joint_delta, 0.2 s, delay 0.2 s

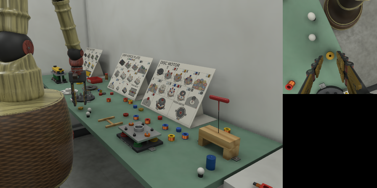R joints -52 10 45 104 0 20 -23, 298 341 50, 0 0 -100, -96 27 0, 42. Torso joints 260. Base. Camera 98 -934 449, 40 87 -28, 91 -42 -1

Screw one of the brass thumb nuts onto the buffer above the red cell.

R500504505499499488568500 B500500500
